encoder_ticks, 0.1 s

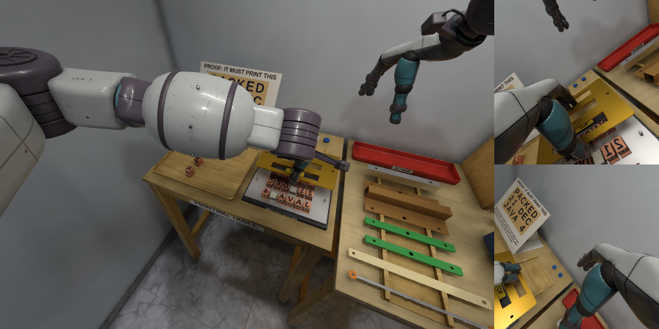R joints 87 64 -28 119 -116 94 -142, 685 -369 253, 0 0 -100, 100 0 0, 119, tips 21 -14 152, 30 130 154, 6 130 154. L joints 125 19 -100 118 42 -73 82, 639 -179 76, 14 -1 -99, -88 46 -13, 91, tips 22 -3 154, 29 -114 155, 5 -115 155. Torso joints 344. Base. Head -3 46. Camera 243 -4 495, 70 -3 -72, -5 -100 0
3034,2781,1734,3402,733,3120,431,119,21,-14,152,30,130,154,6,130,154,3468,2261,910,3391,2525,1217,2977,91,22,-3,154,29,-114,155,5,-115,155,344,0,0,2048,2016,2569

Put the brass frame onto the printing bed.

3046,2779,1736,3402,736,3129,430,119,21,-13,152,30,130,154,6,130,155,3479,2276,908,3460,2508,1172,3018,76,23,-27,154,29,-100,156,6,-106,154,337,0,0,2048,2016,2569
